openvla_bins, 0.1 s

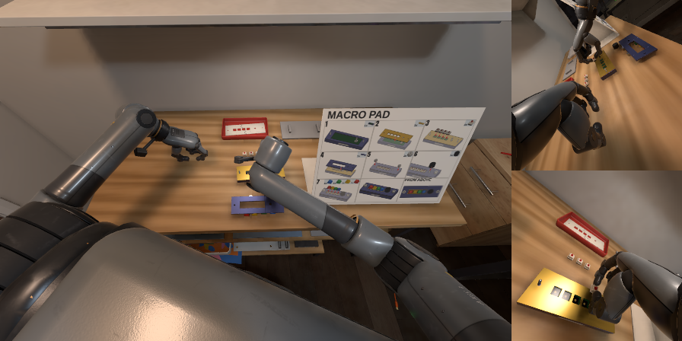R 35 -27 692, 0 53 85, 8 -84 53, 2, tips 17 32 108, 25 57 109, 6 44 68, -13 42 61. L -217 -39 685, 0 56 83, -97 21 -14, 10, tips 17 -28 107, 26 -65 109, 6 -43 74, -13 -40 66. Head 22 56. Camera 596, 0 -56 -83

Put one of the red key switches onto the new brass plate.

128 133 126 128 128 128 1 128 128 128 128 128 128 128 128 128 128 128 128 128 128 128 128 128 128 27 128 128 128 128 128 128 128 128 128 128 128 128 128 128
